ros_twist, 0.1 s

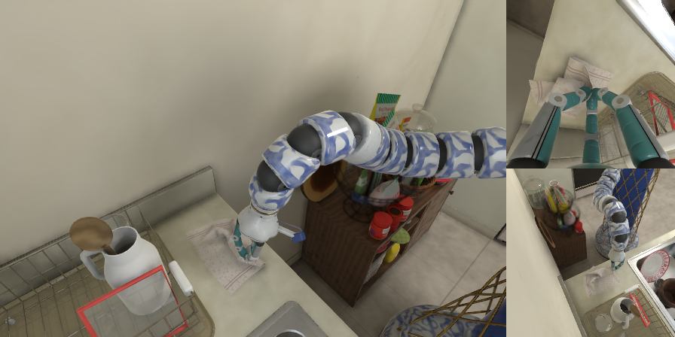R 815 63 993, 25 8 -96, 65 72 23, 0, tips 0 -9 148, 4 5 147, -6 6 148. Camera 733 441 1573, 12 -76 -64, -99 -12 -4

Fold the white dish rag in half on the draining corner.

twist: {linear: {x: 0.014, y: 0.018, z: -0.022}, angular: {x: 0.00, y: 0.00, z: 0.00}}
gripper: {position: 0.042}
thumb: {thumb_x: 0.000, thumb_y: 0.000, thumb_z: 0.000}
index: {index_x: 0.000, index_y: 0.000, index_z: 0.000}
middle: {middle_x: 0.000, middle_y: 0.000, middle_z: 0.000}
